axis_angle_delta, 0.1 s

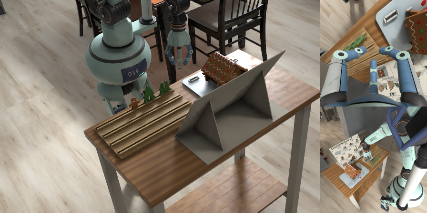R 409 29 150, 5 -11 -99, 92 39 0, 34, tips 0 -28 146, 20 12 147, -21 12 146. Base. Camera 1593 -790 1080, -68 40 -62, 58 80 -12

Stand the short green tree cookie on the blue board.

position: -1.0 -2.5 -0.6; rotation: -0.13 -0.02 -0.99 8.6; gripper: 2.8; thumb: 0.0 0.3 -0.1; index: -0.3 -0.2 -0.2; middle: 0.3 -0.2 -0.1
base: 0.0 0.0 0.0
